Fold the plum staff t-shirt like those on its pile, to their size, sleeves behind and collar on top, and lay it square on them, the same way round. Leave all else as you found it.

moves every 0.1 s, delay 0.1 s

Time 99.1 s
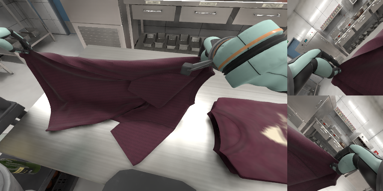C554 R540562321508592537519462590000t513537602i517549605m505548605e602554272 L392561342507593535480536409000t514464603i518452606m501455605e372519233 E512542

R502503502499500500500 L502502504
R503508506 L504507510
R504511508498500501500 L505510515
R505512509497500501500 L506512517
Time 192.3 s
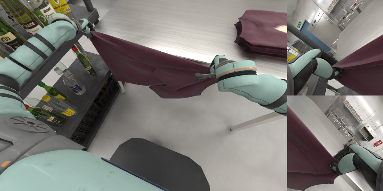C563 R559602321509597524536475590000t513537602i517549605m505548605e609573248 L423602392502595532493532406000t516466603i519453605m508455605e383569290 E522552

hold
hold
hold
B501500500
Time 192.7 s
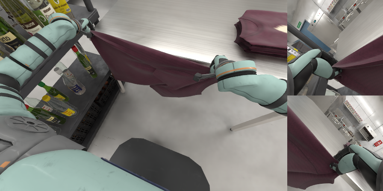C563 R559602321509597524536474590000t513537602i517549605m505548605e609573248 L423602392502595532493532406000t516466603i519453605m508455605e384569290 E522552

B506500500
B514500500
B523500500
B531500500
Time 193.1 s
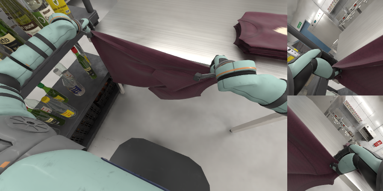C563 R559601322509597524536474590000t513537602i517549605m505548605e609573248 L423601393503595533493533406000t516466603i519453605m508455605e384569291 E522552

B537500500
B543500499
B549500499
B554500500
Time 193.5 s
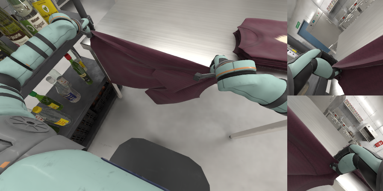C563 R559602321509597524536474590000t513537602i517549605m505548605e608573246 L423602393502595532493532406000t516466603i519453605m508455605e383569288 E522552

B558500500
B561500499
B563500499
B564500499
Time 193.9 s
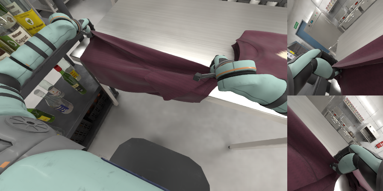C563 R559602321509597524536475590000t513537602i517549605m505548605e608573245 L423602392502595532493532406000t516466603i519453605m508455605e382569287 E522552

B564500499
B563500500
B561499500
B558499499
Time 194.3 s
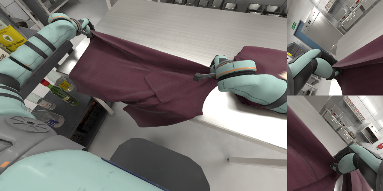C563 R559602321509597524536475590000t513537602i517549605m505548605e608573245 L423602392502595532493532406000t516466603i519453605m508455605e382569287 E522552

B554500499
B549500500
B543500500
B537500500
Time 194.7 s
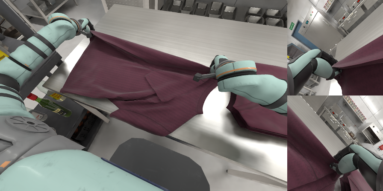C564 R559602320509597524536475590000t513537602i517549605m505548605e608573245 L423602392502595532493532406000t516466603i519453605m508455605e382569287 E522552

B530500500
B522500500
B514500499
B506500500
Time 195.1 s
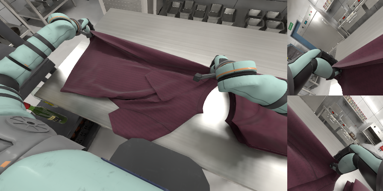C564 R559602320509597524536475590000t513537602i517549605m505548605e608573246 L423602392502595532493532406000t516466603i519453605m508455605e382568288 E522552

hold
hold
hold
hold
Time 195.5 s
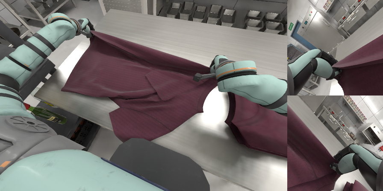C563 R559601321509597524536474590000t513537602i517549605m505548605e609573248 L423601392502595532493533406000t516466603i519453605m508455605e384569290 E522552

hold
hold
hold
hold
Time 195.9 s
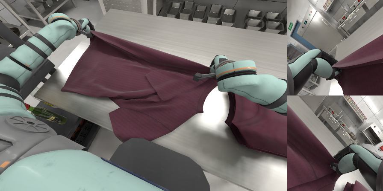C563 R559602321509597524536474590000t513537602i517549605m505548605e609573248 L423602392502595532493532406000t516466603i519453605m508455605e384569290 E522552

hold
hold
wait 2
R502499503499500500500 L501496500502500500500
R503500507 L501493501503500500500
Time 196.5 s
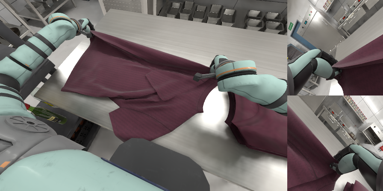C563 R559602321509597524536474590000t513537602i517549605m505548605e609573248 L423602392502595532493532406000t516466603i519453605m508455605e384569290 E522552

R503500509499500501500 L502492501504501500500
R504500510498500501500 L502492502504501500500
R504500510498500501500 L501492502504501500500
R505501511498500501500 L500491502505501500500
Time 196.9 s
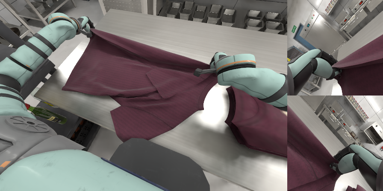C563 R560602325508597521536477590000t513537602i517549605m505548605e608572250 L424599394503593537492537408000t516466603i519453605m508455605e384570290 E522552

R506501511498500501500 L501491502506501500500
R506501512498500501500 L502492502506501500500
R507501513497500501500 L502492502506501499500
R507501514497500501500 L502492502507501499500
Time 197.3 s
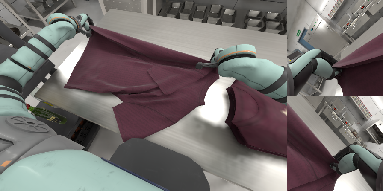C563 R562604331507598518537481591000t513537602i517549605m505548605e607571252 L424596396503590544490545411000t516466603i519453605m508455605e384571289 E522552

R506501515498500501500 L503491502508502499500
R507501516498500501500 L503491502508502499500
R507501516498500501500 L501493501507501499500
R507501516497500501500 L501496500504501499500
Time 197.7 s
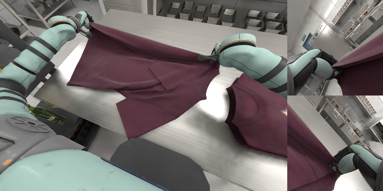C563 R565605338505599513537486592000t513537602i517549605m505548605e605570255 L425593397506584554489554417000t516466603i519453605m508455605e384574288 E522552

R509502517496500502500 L500502498501502500500
R509503518496500502500 L499508496498502501500
R509503519495500502500 L498514493495502501500
R507503517495500502500 L497517492493502501500
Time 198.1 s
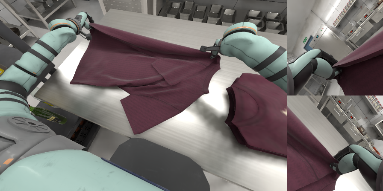C563 R569607346503600507537493593000t513537602i517549605m505548605e601569259 L425595397507583555487556418000t516466603i519453605m508455605e384575287 E522552

R505502513496500502500 L498515493493502501500
R504501509 L500511494493502501500
R503501506498500501500 L500508495493501501500
R503501505498500501500 L500507495492501502500
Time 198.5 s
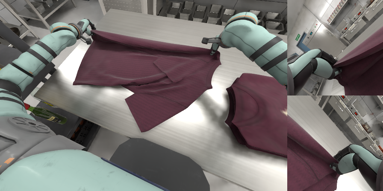C563 R571609353500600500537500593000t513537602i517549605m505548605e596567263 L424602394508588546484547413000t516466603i519453605m508455605e383572287 E522552

R503500504498500501500 L499506495492501502500
R502500504 L499505496492501501500
R502500503499500500500 L500505497492501501500
R502499502499500500500 L501504497492501502500
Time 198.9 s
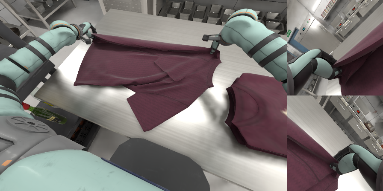C563 R572610355498600497537504593000t513537602i517549605m505548605e593567266 L423606392506594535482535408000t516466603i519453605m508455605e382567289 E522552

R502499502 L500503497492500502500
R501499501500500501500 L500502498492500501500
R501499500 L500501498493501501500
R501498500499500500500 L500501498493501502500
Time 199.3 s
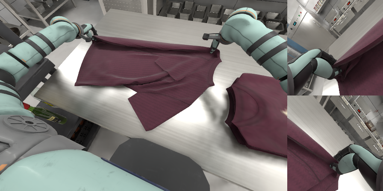C563 R572610357498600495537505593000t513537602i517549605m505548605e592566267 L423609391504597523480524405000t516466603i519453605m508455605e384564292 E522552

L500500498493500502500
L501500498494500501500
R500499498
hold
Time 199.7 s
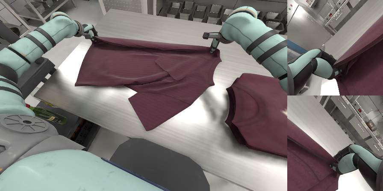C563 R572610357498600494537506593000t513537602i517549605m505548605e591566267 L423610391502599513479513403000t516466603i519453605m508455605e386563295 E522552

hold
L500498499
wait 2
L502500498
L503501497
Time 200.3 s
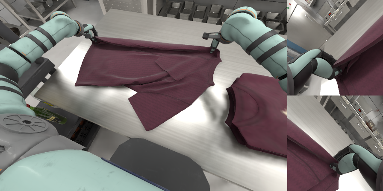C563 R572610357498600494537506593000t513537602i517549605m505548605e591566267 L423610391502599513479513403000t516466603i519453605m508455605e386563295 E522552

L503501497
L502501498t501474486i497519491m497510495
L501501499t499486494i498510496m497505497
Lt497503501i499498500m497497500
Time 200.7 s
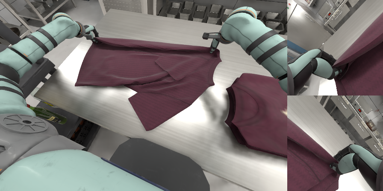C563 R572610357498600494537506593000t513537602i517549605m505548605e591566267 L424612390502599513479513403000t516466603i519453605m507455605e386564295 E522552

Lt497511502i499492501m498490501
Lt497512501i500491500m498489500
Lt498511501
Lt499504500i500497500m499497500
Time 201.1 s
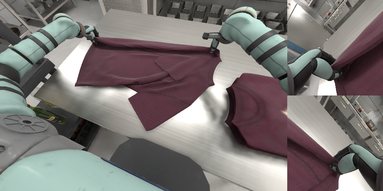C563 R572610357498600494537506593000t513537602i517549605m505548605e591566267 L424612391502599513479513403014t513474604i518447605m504447605e386564295 E522552

Li500500501
Lt500502500i500497500m500498500
hold
hold
hold
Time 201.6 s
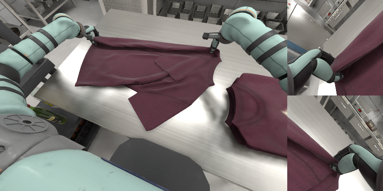C563 R572610357498600494537506593000t513537602i517549605m505548605e591566267 L424612390502599513479513403024t512479604i518442605m503442605e386564295 E522552

hold
hold
L500497497503500500500i500501500
L500496495507500499500
L500496494510500498500
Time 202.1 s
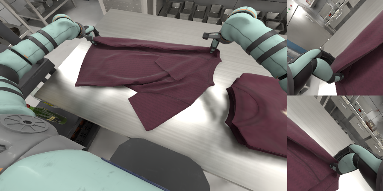C563 R572610357498600494537506593000t513537602i517549605m505548605e591566267 L424612390502599516479516404025t512479604i518441605m503442605e386564294 E522552

L500495494511500497500t500499500i500499500m500499500
L500496493512500497500t501500500i500501500m500501500
L500497493513500497500
L500496493514500497500t501495499i500502500e495519484
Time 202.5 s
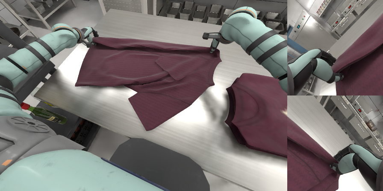C563 R572610357498600494537506593000t513537602i517549605m505548605e591566267 L424610389506594533480533408025t513479604i518442605m503442605e382566288 E522552

Re499497502 L500496493514500497500t501490498i499505499m500502500
L500497493513500497500t501487496i499507498m500503499
L499497494512500498500t500491498
L499497495511500498500t500497500i500502500
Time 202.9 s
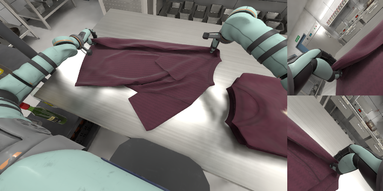C563 R572610357498600494537506593000t513537602i517549605m505548605e591565267 L424609387511586551482552416011t514469602i517447604m503444604e380575280 E522552

L500498496509500498500t499502502i500499501m500500501
L500498497t499504501
L500498498502499500500m500500501
Lt500502500m500501500
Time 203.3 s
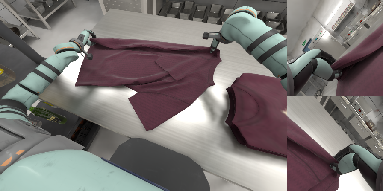C563 R572610357498600494537506593000t513537602i517549605m505548605e591565267 L424608386512580559483560422012t513471603i517447605m503445605e381584275 E522552

Lt500501501
Lt500501501i501499500
hold
Lt500501500
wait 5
L501498500t500501500m500499500
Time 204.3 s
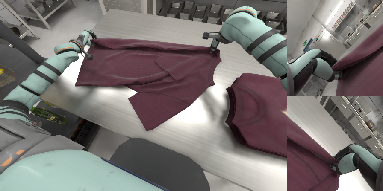C563 R572610357498600494537506593000t513537602i517549605m505548605e591565267 L424608387512580559483561422015t513473604i518446605m503445605e382585275 E522552

L502497500t500502500i500499500
L502496500t500508501i500493501m500493501
L501495499t500505501i500497501m500497501
L500496496t500509500i500492500m500493500
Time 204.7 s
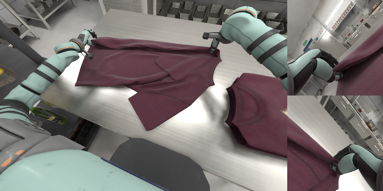C563 R572610357498600494537506593000t513537602i517549605m505548605e591565267 L424608387512580559483561422023t512478604i518442605m503442605e382585275 E522552

L499497493t500512500i500489500m500490500
L499497491
L499496489
L499496490
